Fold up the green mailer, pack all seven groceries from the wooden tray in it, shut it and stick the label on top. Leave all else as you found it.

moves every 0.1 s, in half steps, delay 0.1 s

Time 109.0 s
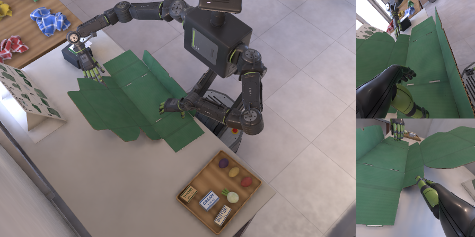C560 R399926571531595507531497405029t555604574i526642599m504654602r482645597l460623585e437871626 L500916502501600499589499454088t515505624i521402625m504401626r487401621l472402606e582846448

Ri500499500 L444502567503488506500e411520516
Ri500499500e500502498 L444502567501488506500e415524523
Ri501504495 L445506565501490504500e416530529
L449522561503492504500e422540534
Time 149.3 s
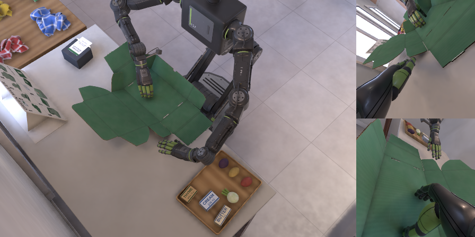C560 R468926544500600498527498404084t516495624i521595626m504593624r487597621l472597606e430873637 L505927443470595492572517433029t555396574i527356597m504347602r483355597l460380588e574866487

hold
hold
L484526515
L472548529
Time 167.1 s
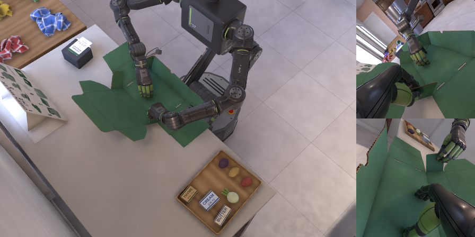C560 R468926544500600498527498404085t515495624i521595626m504594624r487597621l472597606e430872637 L483907490486598513553518417000t515462624i521449626m504448625r487448621l472451609e568860487

L498498527488486486500
L496498525488484486500
L497500523488484488500e504472497
L497502523488482488500
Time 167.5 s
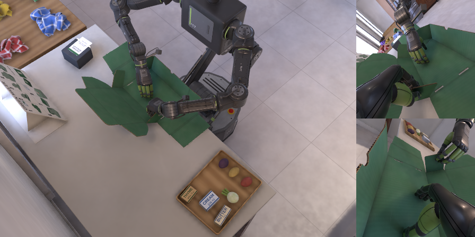C560 R468926544500600498527498404085t515495624i521595626m504594624r487597621l472597606e430872637 L483906495495600502563504423000t515461624i521449626m504448625r488447621l472451609e570856486

L497502523490480489500
L499502522490480489500
L499504520491480491500
L495504519493480491500
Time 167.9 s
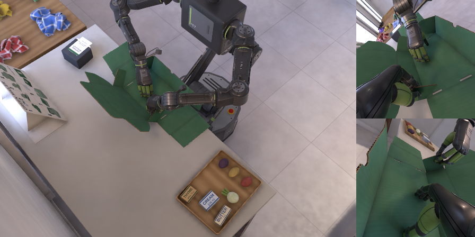C560 R468926544500600498527498404085t515495624i521595626m504594624r487597621l472597606e430872637 L483907499504600493573493432000t515461624i521449626m504448625r488447621l472451609e571850486

L495504519495478491500t503483494m500504499
L495506519495476493500
L495506519495476495500
L495506517495476495500
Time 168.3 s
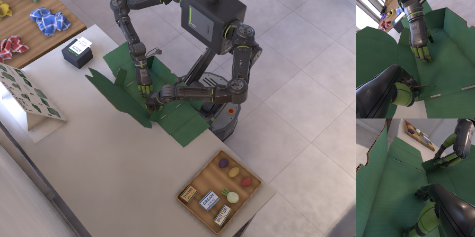C560 R468926544500600498527498404085t514495624i521595626m504594624r487597621l472597606e430872637 L482908502510599490583486446000t515461624i521449626m504448625r488447621l472451609e569847486

L496506515497478496500
L498506510499484496500
L499504506500490498500
L501504504t504482493l501501500
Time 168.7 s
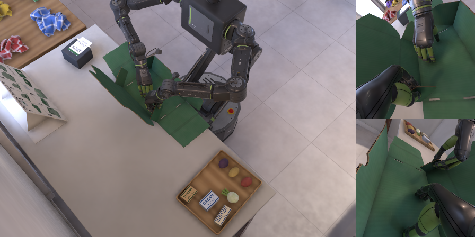C560 R468926544500600498528498404085t515495624i521595626m504594624r487597621l472597606e430872637 L481908505514598488589483458000t514462624i521449626m504448625r488447621l472451609e568844486

hold
hold
L500506500t505477491i499512495m501505498r500502499l502501499
Lt507465481i498519490m501509495r500504498l502502499
L500508498t508457473i497524487m501511494r500505498
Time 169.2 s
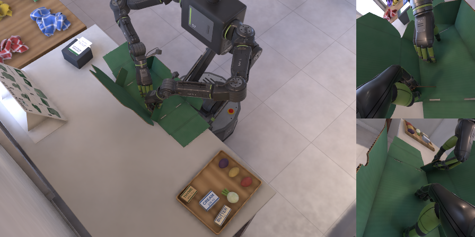C560 R468926544500600498527498404085t514495624i521595626m504594624r487597621l472597606e430872637 L481909505513598488589483459000t515462624i521449626m504448625r488448621l472451609e567844487

Lt508457472i497524486l501501500
L502506500t508457472i497526486m501512493
hold
Lt508457473m502512494l502501499
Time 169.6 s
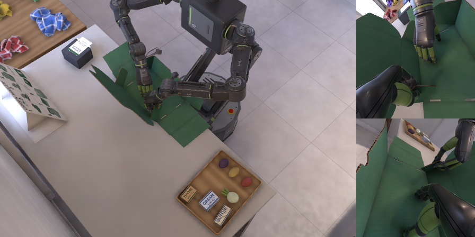C560 R468926544500600498527498404085t514495624i521596626m504595624r487597621l472597606e430872637 L480909505513598488589483459000t515460624i521449625m503449625r487448621l472452609e567844487

R501524508 L504506497l502502499
R501514506
R501500504 Lm502512493l502500500
R500486502
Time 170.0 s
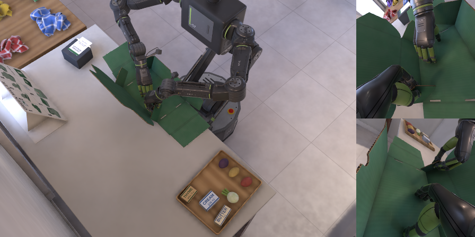C560 R468926544500600499527499404085t514496624i521596626m504595624r487597621l472597606e430872637 L480909505513598488589483458000t515460624i521449626m503449625r487449621l472452608e567844487

R500470502t501505501i500496500m500497501r500498500l500499501
R499452506496496499500t500513501i500492500m500495500
R496440511494494499500t500500499i500501499m500498500r500498500l500496502
R490424514491494497500t500501499i500498499m500497500r500496500l500498501
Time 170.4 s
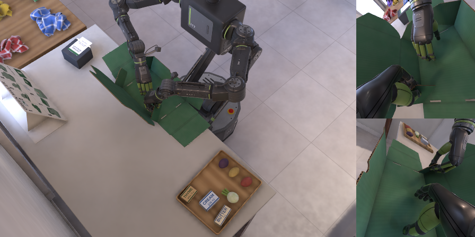C560 R467921544501600497528497404076t515502625i521592626m504593625r487595621l472597606e430870638 L480909505514598488589483459000t516460624i521449626m503449625r488449621l473452609e567844487

R484410515489492496500t500506500i500496500m500496500r500492500l500494502 Lt507458473i497527485l500501500
R480406517489490496500t500501500i500498500m500499500r500498500l500498501
R475414524491490497500t500505500i500494500m500495500r500494500l500497501
R464432540491488495500t500502500i500495500m500495500r500495500l500495501
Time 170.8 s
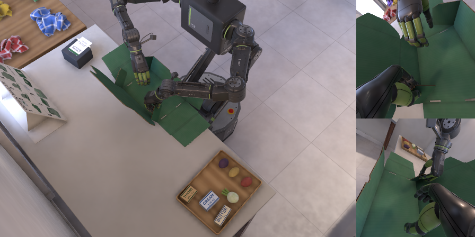C560 R464903547504599490534489407066t515507625i521588625m504589625r487589621l472591608e428863645 L480909505514598489590483459000t516460624i521449626m503449625r488450621l473452609e567844487

R452452556489486494500t500503500l500493501
R444476567489484494500t500504500i500496500m500495500r500495500
R440488572491484493500i500495500m500495500r500495500l500496500
R439492574491484493500t500503500m500495500l500497500
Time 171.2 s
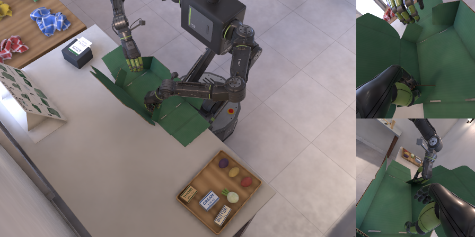C560 R454892558509598483543480412059t515509625i521583625m504584625r487584621l472585609e430860660 L480909505514598488590483459000t516460624i521449626m503449625r488450621l473452609e567844487

R441490574491484495500t500504500i500495500m500495500r500495500l500496500
R441490576491484495500t500504500m500496500l500497500e523488559
R439490576491484493500t500504500i500496500m500495500r500496500l500496500
R437492575491484493500t500504500m500497500 Lt506458473i497528484r501502499l500501500
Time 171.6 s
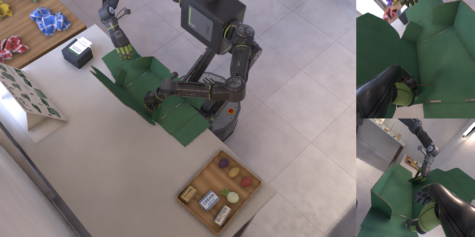C560 R441890574516596477551472419049t515514625i521578625m504578625r487578621l472581609e435859675 L480909505514598489590483459000t516460624i521449626m503449625r488450621l473452609e567844487

R438502572491486495500t500504500i500496500m500496500r500496500l500496500
R442512572493488495500t500504500m500498500
R446522571493490495500t500510498i500495499m500497499r500496500l500497500
R446526571495492495500t500501500i500499500m500499500r500499500l501500500
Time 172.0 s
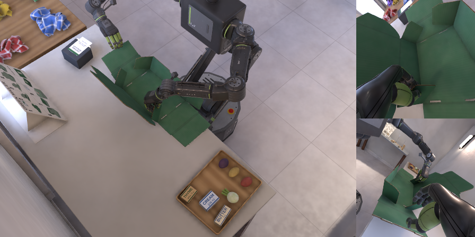C560 R427890590522593472558464427040t515518625i521574625m504574625r487574621l472576609e438858682 L480909505514598488590483459000t516460624i521449626m503449625r488450621l472452609e567844487

R444528571495492495500t500504499i500498500m500499500r500497500l500497500 Lr500501500
R448534567495492495500t501512498i500493499m500496500
R458548555495494495500t500501500i500499500m499500500l500497500
R482570527t501512498i500494499m500496499
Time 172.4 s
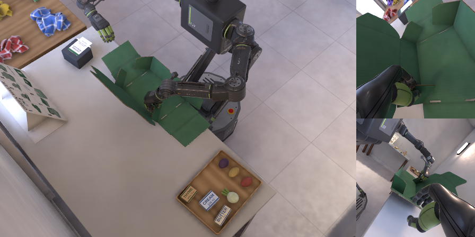C560 R415897605528590468560457432031t516525624i521570625m504572625r488571621l472574609e439859683 L480909505514598488590483459000t516460624i521449626m503449625r488449621l472452609e567844487

R508584497502498500500t499494502i500503501m500500501e494520487
R530582471 Le498502500
R539564462m500501501
R537536464t500497500i500501500
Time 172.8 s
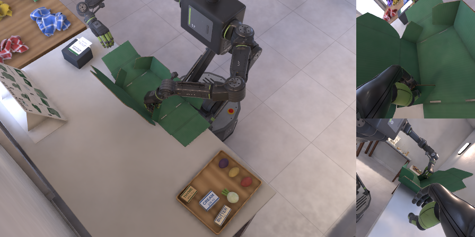C560 R414913607530590468560456434028t515527624i521569625m504570625r488570621l472572609e438863681 L480909505514598489590483459000t516460624i521449626m503449625r488449621l472452609e567844487

R530508471m500499500
R521478477500500502500
R517458479t500501500i500499500r500499500
R520446475500500502500
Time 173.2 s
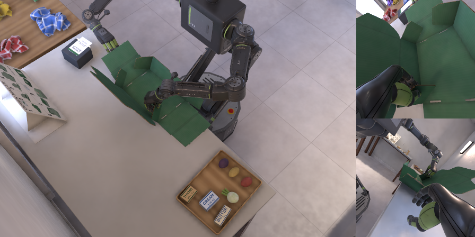C560 R421916600530590468561456434031t515524624i521570625m504570626r488570621l472572609e438864680 L480909505514598489590483459000t516460624i521449626m503449625r488449621l472452609e567844487

R524440470502500502500l500499500
R531440467502500502500 Lt505458474l501502499
R535444464m500499500
R538448460502500502500
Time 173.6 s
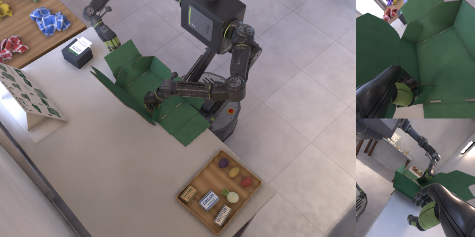C560 R425905594529591470561458433029t515525624i521569625m504569626r488570621l472572609e438861681 L480909505514598489590483459000t516460624i521449626m503449625r488449621l472452609e567844487

R538452458t500501500i500499500r500499500l500499500
R540458455500500502500
R540464455500500502500
R540468457502500502500
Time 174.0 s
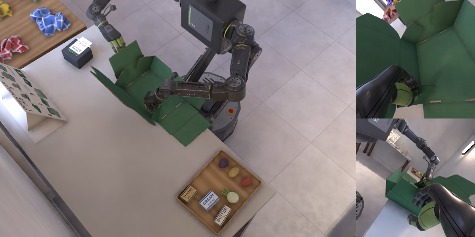C560 R433895585527592471562460432028t515525624i521568625m504568626r488569621l472571609e437860679 L480909505514598489590483459000t515460624i521449626m503449625r488449621l472453609e567844487

R538474460l500499500
R536480460500500502500
R537486462500500502500t500501500i500499500m500499500r500499500
R535488466
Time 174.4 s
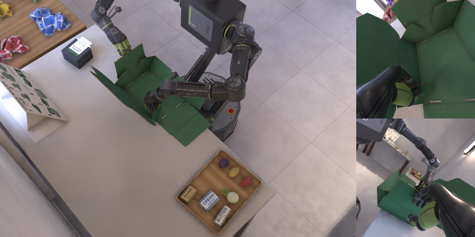C560 R441890576526592472562462432027t515525624i521568625m504568626r488569621l472570609e434861674 L480909505514598489590483459000t515460624i521449626m503449625r488449621l472453609e567844487

R528492473
R516494487
R508496497500500502500m500501500
Li497529483l502501499
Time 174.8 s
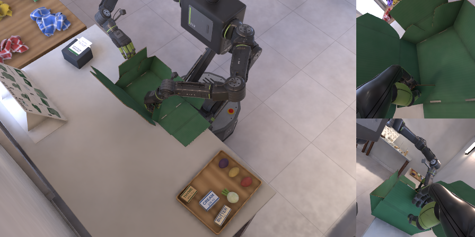C560 R446888571526592472562462432025t515526624i521567625m504566625r488568621l472570610e433862670 L480909505514598489590483459000t515460624i521449626m503449625r488449621l472453609e567844487

Rm500502500
hold
hold
R504498497
hold
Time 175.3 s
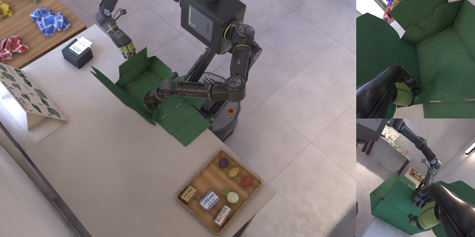C560 R446888571525593472563463432026t515526624i521567625m504567625r488568621l472570610e433862670 L480909505514598489590483459000t515460624i521449626m503450625r488450621l473452608e567844487

hold
hold
L507504503496500503500
L509506507491500509500
Rm500501500 L514510510490500514500
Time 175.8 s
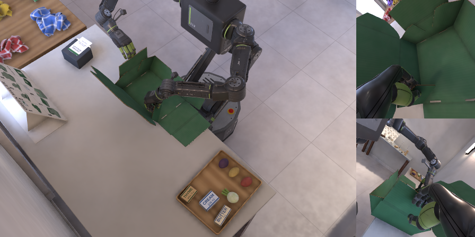C560 R446888571525593472563463432026t515526624i521567625m504567625r488568621l472570610e433862670 L480909505513598488590483459000t515460624i521449626m503450625r488450621l473453608e568844487

L516512512488500514500
L516512512484500515500
L516514510484500517500
L516514510484502517500e524504496
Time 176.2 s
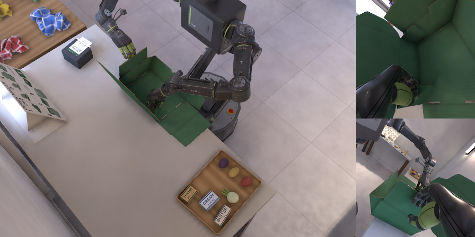C560 R446888571525593472563463432026t515526624i521567625m504567625r488568621l472570610e433862670 L482911507503597478591489461000t516460624i521448626m503450624r488450621l473453608e572843486

L516514510484500517500e522508497
L516516510486500514500t504458474i497530482
L516518510486500514500
L513516506486500514500
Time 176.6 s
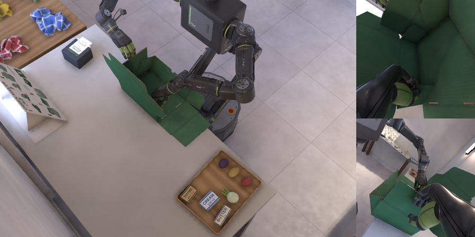C560 R446888571525593472563463432026t515526624i521567625m504568625r488568621l472570610e433862670 L484913510491594467592495462000t516460624i521448626m503450624r488450621l473453608e577845485

L511516504488500512500r500500501l499500500
Rm500501501 L509514503491500509500r500504498
L509516503495500507500
L506518501
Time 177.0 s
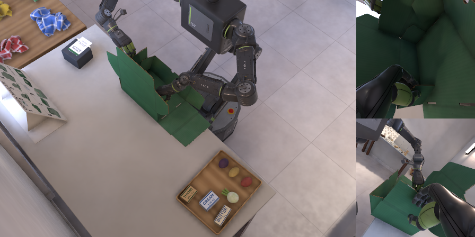C560 R446888571525593472563463432026t515526624i521567625m504568625r488568621l472570610e433862670 L486915511482589458592501462000t515460624i521449626m503450624r488450621l472453608e580851485

L506520501500500498500r501504498l502501500
Rm499500500 Lt507458473i498526486
hold
hold
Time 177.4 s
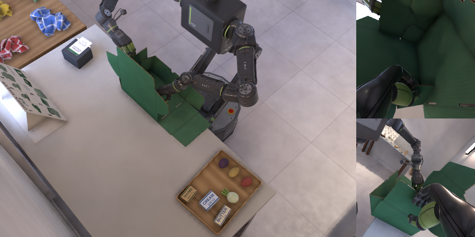C560 R447888571525593472563463432026t515526624i521567625m504568626r488568621l472570610e433862670 L486915511480588457592502462000t515460624i521448626m503450624r488451621l472452609e581852485

R508500476500498500500
R516502457502496500500t500499500i500502500m501501500r500502501l500501500
R520506456m501502500e486502460
R521506468t500496500i500504500m501506500r500504500l500504500 Le498506500
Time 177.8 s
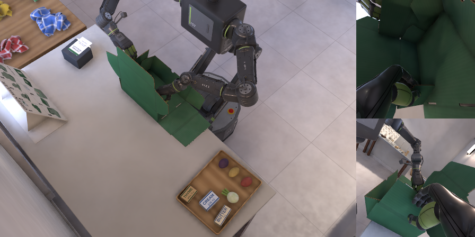C560 R449889565526593474564463433026t515526624i521568625m504567625r488569622l472570609e432863665 L486915511480588457592502462000t515460624i520448626m503450624r488451621l472452609e581852485

R521508479503500504500m500506500
R520510483503500506500t500495500i500505500m500510500r500505500l500505500
R514518488505500505500t500494500i500506500m500513500r500506500l500506500
R511520490505500503500
